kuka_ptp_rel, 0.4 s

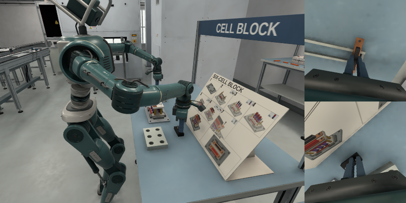R joints 71 59 -83 97 -101 81 -117, 464 -321 34, 0 0 -100, -44 -90 0, 8. L joints 88 52 -107 96 -93 72 -136, 473 278 29, 0 0 -100, 1 100 0, 11. Torso joints 430. Base. Camera 208 -950 484, 16 89 -42, 98 -18 -1

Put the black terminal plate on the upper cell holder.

R: GRIP(0.0)
L: PTP_REL {A1 1.85, A2 0.59, A3 0.97, A4 1.35, A5 1.06, A6 2.34, A7 1.12}
L: GRIP(0.0)
